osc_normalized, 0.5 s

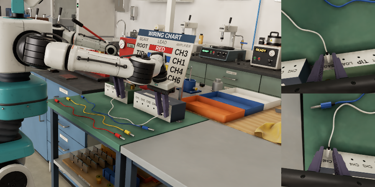R 615 -245 44, 24 0 -97, 1 100 1, 29. L 623 81 46, 25 -1 -97, 2 100 0, 26. Base. Camera -318 -1102 471, 65 71 -26, 75 -66 6

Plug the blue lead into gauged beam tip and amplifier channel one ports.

[-0.015, 0.000, 0.083, 0.000, 0.000, -0.048, 0.54, -0.020, 0.016, 0.093, -0.003, -0.001, 0.046, 0.54, 0.000, 0.000, 0.000]
